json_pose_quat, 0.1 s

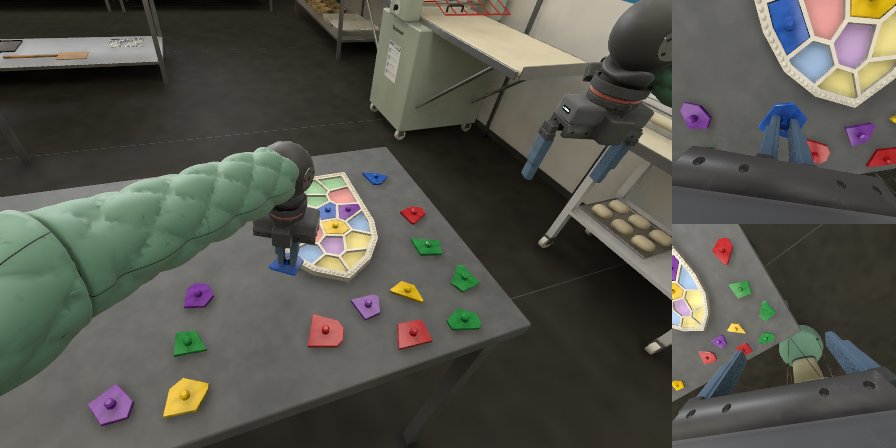R 638 68 307, 0 0 -100, 0 -100 0, 110. L 623 525 87, 0 1 -100, -16 -99 0, 13. Base. Camera 177 482 615, 72 -7 -69, -3 -100 8
{"right": {"position": [0.638, 0.068, 0.307], "rotation": [0.001, 1.000, 0.000, -0.001], "gripper": 0.110}, "left": {"position": [0.623, 0.525, 0.087], "rotation": [0.003, -0.997, 0.081, 0.002], "gripper": 0.013}, "base": [0.000, 0.000, 0.000]}

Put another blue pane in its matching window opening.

{"right": {"position": [0.639, 0.068, 0.307]}, "left": {"position": [0.660, 0.506, 0.082], "rotation": [0.000, -0.989, 0.150, -0.001], "gripper": 0.009}}
